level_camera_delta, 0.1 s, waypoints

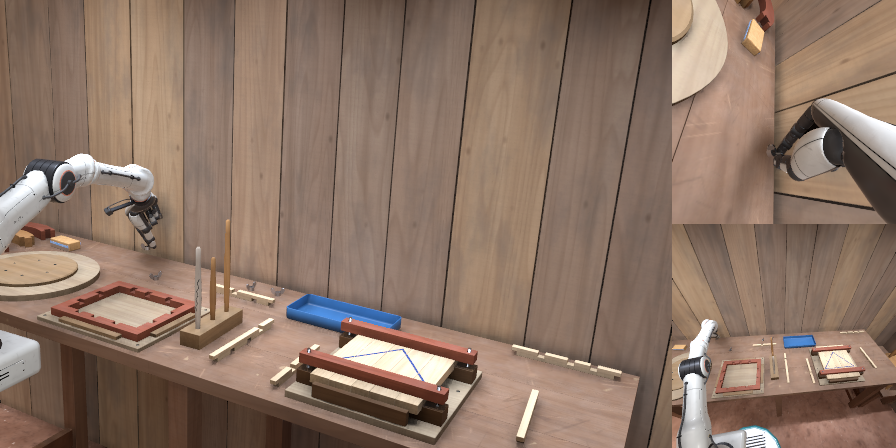R -574 721 2234, 34 92 21, -52 0 85, 0, tips 21 56 176, 23 76 178, 9 62 93, -14 58 83, -30 58 75. Base. Camera 790, 2 27 96, 100 -6 0

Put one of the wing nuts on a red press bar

R500494500499500500500t502509497i502490496m500501496r500502497l500501498 B500501500
